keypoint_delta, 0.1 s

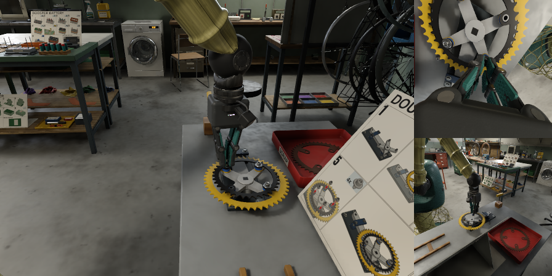R 45 345 539, 0 100 1, -98 0 -20, 8. Base. Camera 1312, 0 48 87, 100 0 0

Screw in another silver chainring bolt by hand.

R507500501496501485506501511 B500500500
